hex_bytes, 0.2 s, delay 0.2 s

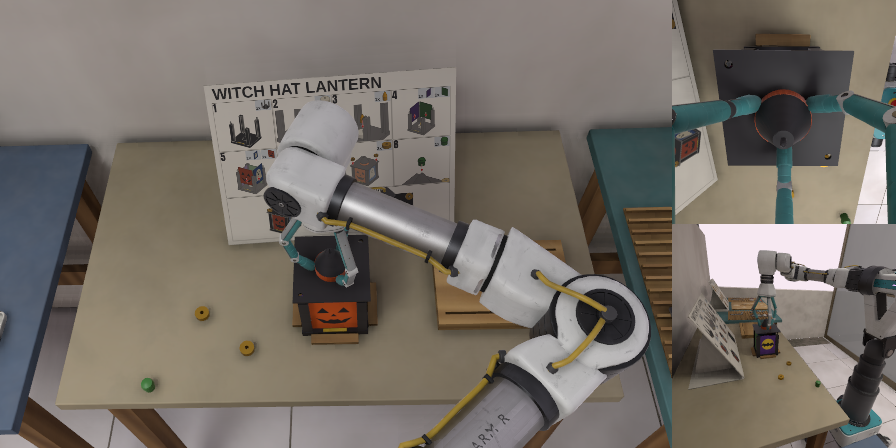R -48 901 521, -1 100 -1, -49 -1 -87, 46, tips 0 -30 198, 25 15 198, -25 15 198. Base. Camera 1048, -4 83 55, 100 4 0

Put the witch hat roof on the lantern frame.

7FF7FD818800800800D39800800800800800800800800800800800800
